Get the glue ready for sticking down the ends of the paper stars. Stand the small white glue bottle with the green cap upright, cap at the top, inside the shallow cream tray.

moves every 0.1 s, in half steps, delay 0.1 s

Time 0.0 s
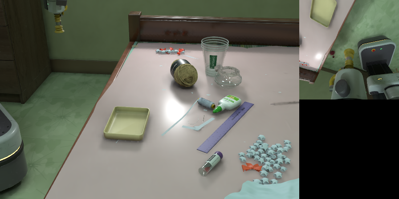C529 R441584494502600500420501440040e419542507

hold
R509500501
R524502504
R543506508500498500500
R559510513
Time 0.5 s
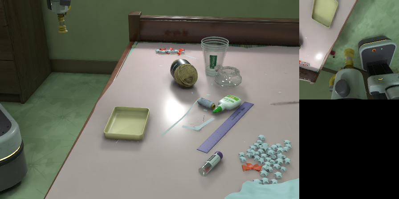C529 R444585495502600500420501440040e421542507

R578514517500498500500
R593516520500498500500
R603516519500496500500
R606518519
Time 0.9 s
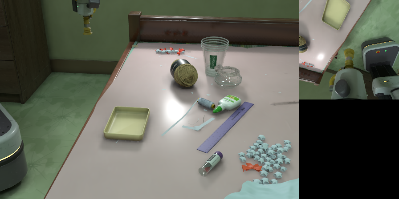C529 R461588498501600500421501439040e436544509

R606520519500496500500
R605520520
R601522518501496498500
R603528519501496498500
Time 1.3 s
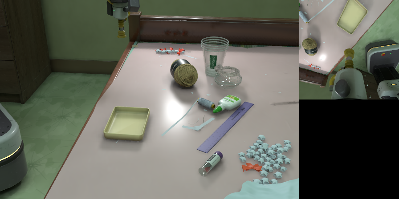C529 R483592502501600500423501437040e457547512

R603530519
R601532518500498500500
R601534518500496500500
R600532520500496500500
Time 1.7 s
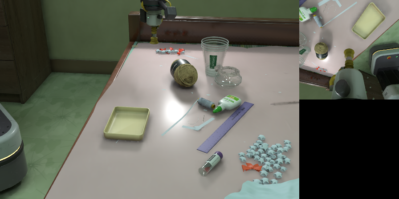C529 R505598506501600500424501435040e478553515

R602534521500496500500
R600540520
R594544518501496498500
R593548520
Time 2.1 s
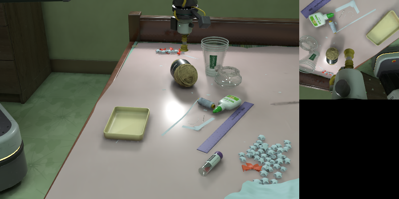C529 R526606510501600500426501433040e499559518

R590552520498496499500
R591554518498496499500
R583556517
R570554514500498500500
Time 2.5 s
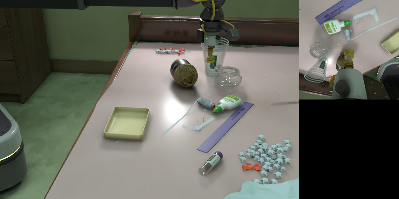C529 R545617514502600500428501431040e518569521

R553546512500498500500
R543544508
R531536504501498498500
R521528502
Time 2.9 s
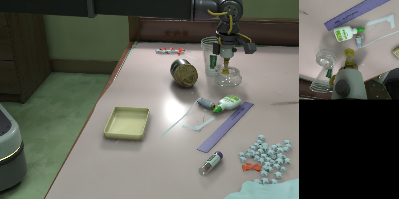C529 R556627517501600500428501430040e530578523

R510518500
R504508501
hold
hold
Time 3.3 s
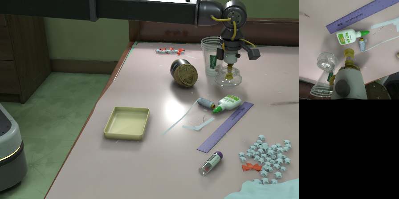C529 R558630517502600500429501430040e533582523

R500502500
R500512500
R500526500
R502542501
R503552502500498500500
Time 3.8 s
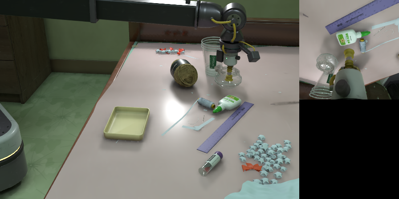C529 R558633517502600500429501430040e533584523

R503552502
R502544501
R500532500
R501522498
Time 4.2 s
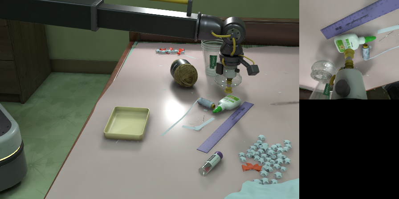C529 R559643517502600500430501429040e533594523

R501512498
hold
hold
R499500502500500500460
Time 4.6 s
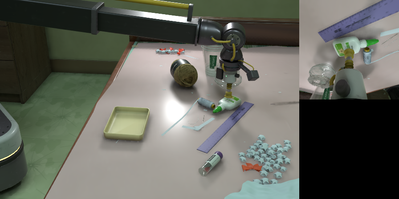C529 R559646517502600500430501429040e534596523

R499504502
R499506502
R500508500
R500506500
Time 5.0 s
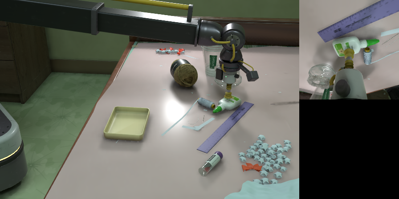C529 R559647517502600500430501429000e533597523

R500506500
R498506499
R500508500
R500508500
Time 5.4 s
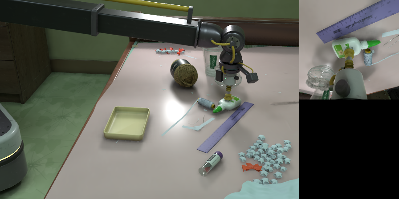C529 R559649517502600500430501429000e533598523

R500506500
R500506500
R500500500
hold
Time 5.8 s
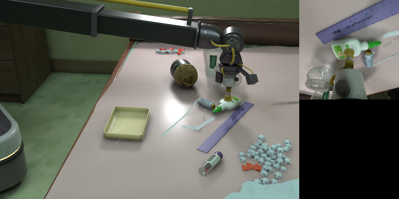C529 R559650517502600500430501429000e533599523

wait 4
R501494498
R501488498
R500480500
R497474501
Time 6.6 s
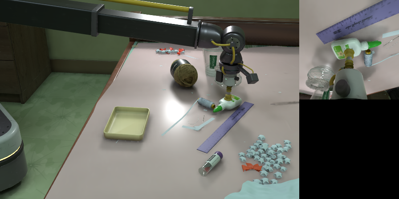C529 R559648517502600500430501429000e534598523

R494468498
R491462496
R486456495497498501500
R482450495494496501500
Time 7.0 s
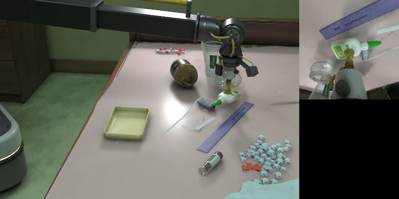C529 R558642517502600500430501429000e532593523

R477450494490492500500
R476454493487490498500
R471456493484486499500
R466456489479484498500
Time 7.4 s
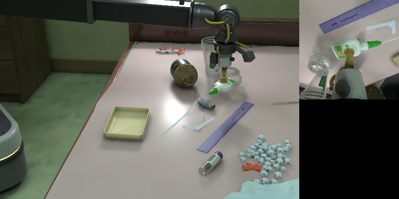C529 R553632516502600494433497426000e528584525

R463460487475482498500
R460462487473480496500
R459466489472478498500
R456468487471478497500
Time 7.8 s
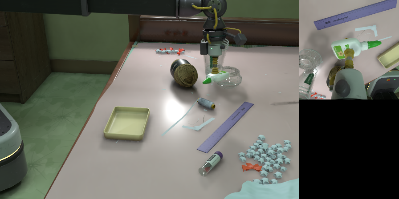C529 R546623514506597478443485419000e518577530

R457474485471478497500
R454476486472478498500
R452476485472478498500
R451478484472478498500
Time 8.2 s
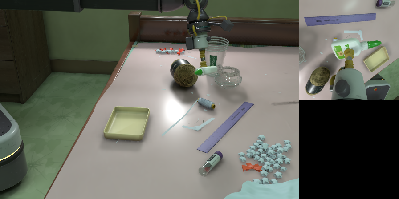C529 R537617511513591460456469416000e506575535

R450480485471478497500
R449484487472478495500
R449486487473478496500
R450488485472478498500
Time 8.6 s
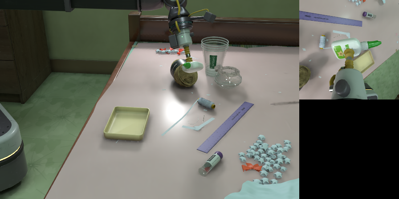C529 R526613508523580445469453418000e490575539

R448490484471478497500
R448492484471478497500
R448496484472478498500
R448500484472478498500
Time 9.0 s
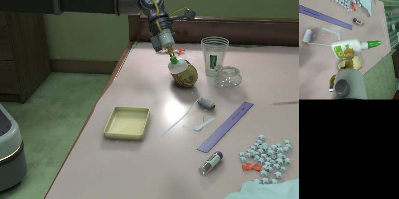C529 R516611506534568435480437425000e474579541

R448502484472478495500
R446502483472478495500
R446504483473478496500
R446508483472480498500
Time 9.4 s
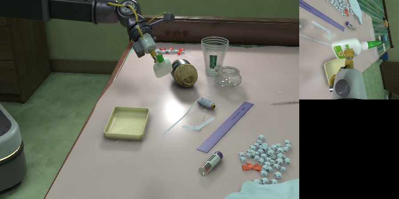C529 R505611503547553429490423437000e457585541

R451512484471480497500
R451514484471478497500
R451516486473478496500
R451520486473478496500
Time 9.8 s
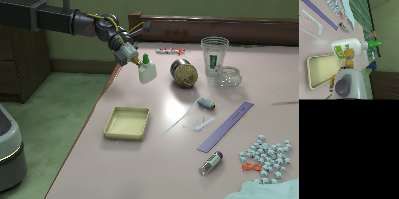C529 R494613499559537428497412453000e441594539

R453526487471478497500
R456530487471478497500
R462532491473480496500
R467534492475480498500
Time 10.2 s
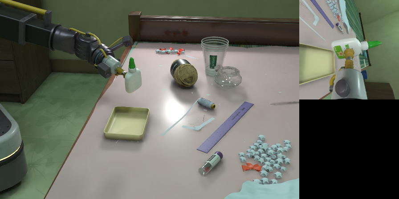C529 R484619497571521432501404472000e426604535

R471536493477482499500
R475536495478482497500
R481534497481484499500
R487532498484488499500
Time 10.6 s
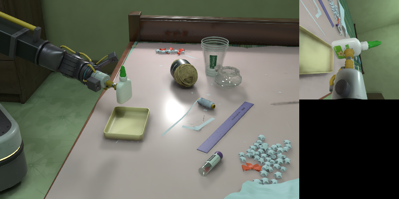C529 R477627496580508440502401489000e416616531

R491528496487490498500
R493522496491494499500
R496518499496496499500
R497512501
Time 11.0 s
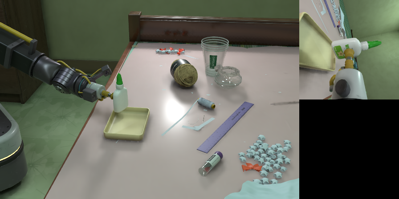C529 R475633495584502446502400498000e413623528

R498506499
hold
hold
R500500500
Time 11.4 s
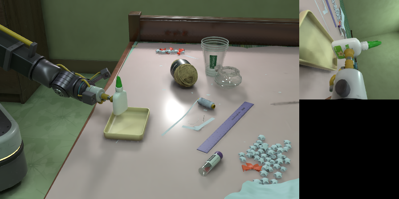C529 R474634495584502447501400499000e412625528

R500504500
R500510500
R500512500
R500512500
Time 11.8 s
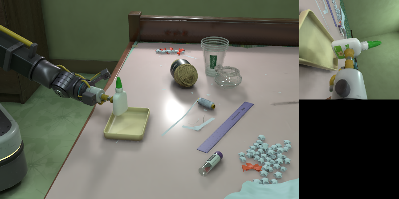C529 R474635495584502446501400499000e412626528

R500510500
R500510500
R500512500
R500512500
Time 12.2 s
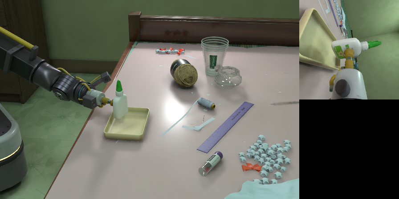C529 R474638495584502446501400499000e412628527

R501512498
R501512498
R500512500
R500512500
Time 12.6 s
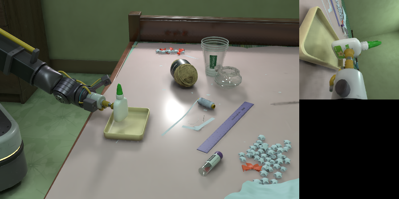C529 R475640495584502447501400499000e413630527

R500510500
R500508500
R500506500
R500504500
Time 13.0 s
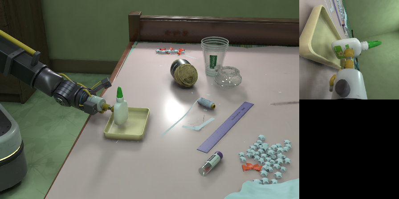C529 R475643495584502446501400499000e413632527

R498504499
hold
R500502500
R500502500
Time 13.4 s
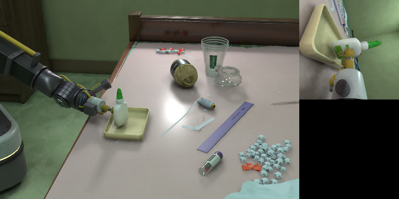C529 R474644495584502446501400499000e413633527

R500504500
hold
R500502500
R500502500
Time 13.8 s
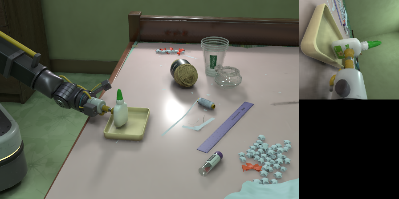C529 R474644495584502446501400499000e413633527

R500504500
hold
R500502500
R500502500
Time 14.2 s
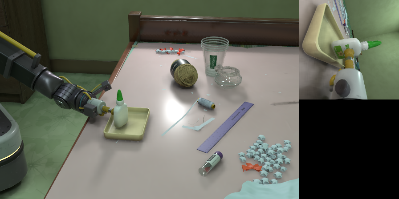C529 R474645495584502446501400499000e413634527

R500502500
R500502500
R500502500
R500502500
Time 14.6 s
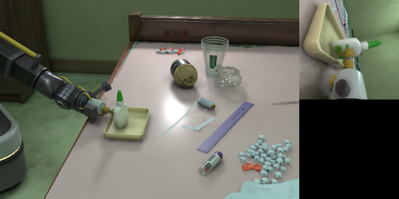C529 R474645495584502446501400499000e413634527

R500504500
hold
R500500500
hold
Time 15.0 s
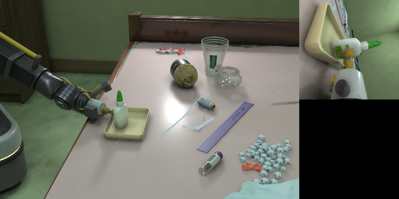C529 R474646495584502446501400499000e413635527

hold
hold
hold
hold
